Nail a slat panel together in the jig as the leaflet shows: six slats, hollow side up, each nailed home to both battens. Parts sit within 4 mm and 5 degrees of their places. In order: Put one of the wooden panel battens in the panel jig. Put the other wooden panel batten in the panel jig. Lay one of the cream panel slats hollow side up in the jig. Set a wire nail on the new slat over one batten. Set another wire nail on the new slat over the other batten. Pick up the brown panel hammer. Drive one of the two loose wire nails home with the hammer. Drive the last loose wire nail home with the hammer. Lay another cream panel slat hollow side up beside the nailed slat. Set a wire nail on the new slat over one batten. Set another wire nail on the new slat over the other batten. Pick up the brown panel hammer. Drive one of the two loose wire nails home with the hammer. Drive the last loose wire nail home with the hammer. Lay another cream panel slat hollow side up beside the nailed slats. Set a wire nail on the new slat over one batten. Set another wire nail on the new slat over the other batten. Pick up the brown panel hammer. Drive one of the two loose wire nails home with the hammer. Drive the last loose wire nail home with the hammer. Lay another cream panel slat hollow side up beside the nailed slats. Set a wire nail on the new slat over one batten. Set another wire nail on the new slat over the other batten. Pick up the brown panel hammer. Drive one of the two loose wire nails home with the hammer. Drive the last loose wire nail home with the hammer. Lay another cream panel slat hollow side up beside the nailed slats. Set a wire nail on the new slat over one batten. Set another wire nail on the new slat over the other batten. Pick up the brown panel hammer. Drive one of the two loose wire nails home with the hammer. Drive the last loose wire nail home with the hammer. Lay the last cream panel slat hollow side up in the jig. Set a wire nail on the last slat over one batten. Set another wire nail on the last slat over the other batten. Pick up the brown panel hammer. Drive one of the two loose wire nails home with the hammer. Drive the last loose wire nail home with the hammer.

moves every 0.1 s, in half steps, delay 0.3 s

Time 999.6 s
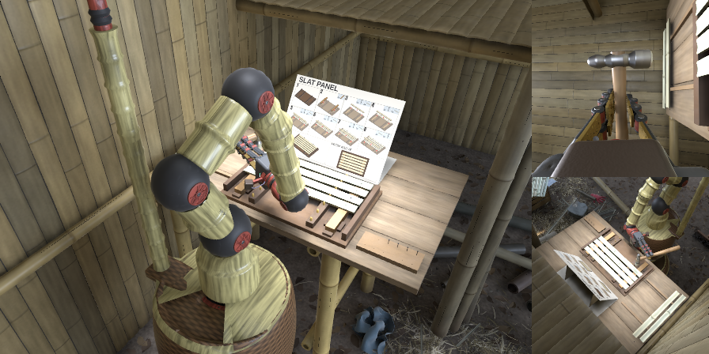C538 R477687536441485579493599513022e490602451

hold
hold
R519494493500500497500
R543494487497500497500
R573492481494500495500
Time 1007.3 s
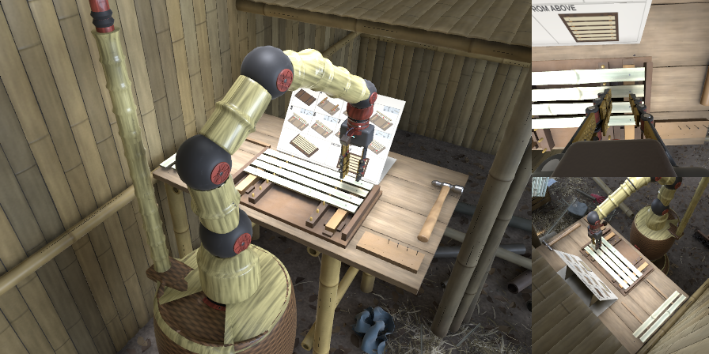C538 R565708526501600500584499445036e499593458

R398500543
R396502542
R398500543
R398500543
R398500543
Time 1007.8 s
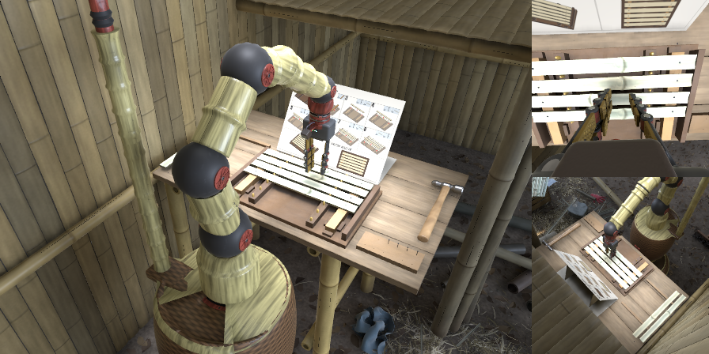C538 R541709536501600499584499445036e489591458

R398502543
R398502543
R398500543
R396500542
R396500542
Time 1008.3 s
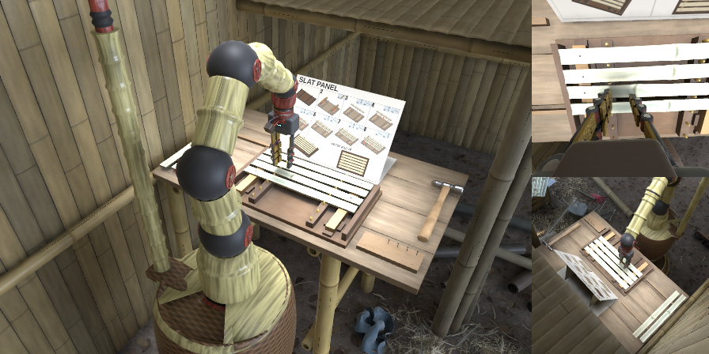C538 R511710548501600499584499445036e483591460

R396502542
R398500543501502501500
R398500543
R397500545
R397502545
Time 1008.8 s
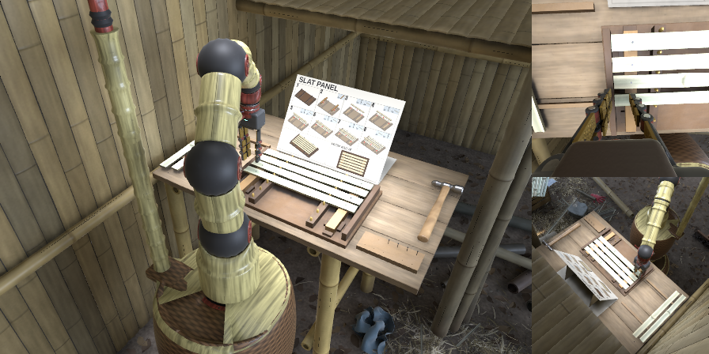C538 R483711559501600500584499445036e477592466

R398502543
R396500542
R396500542
R396502542
R398502543
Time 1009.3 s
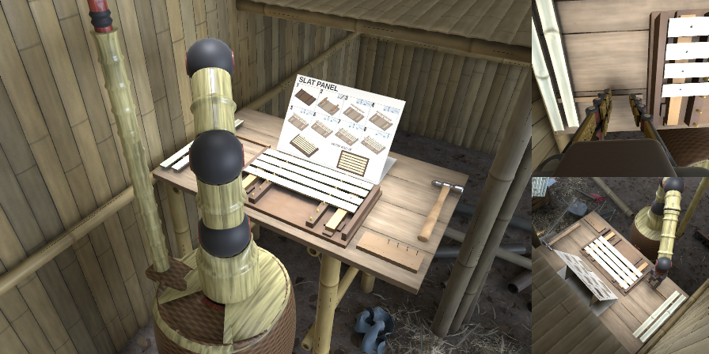C538 R456713571501600500583499444036e469595477

R403500540
R423500533
R446498522
R474498509
Re496538502
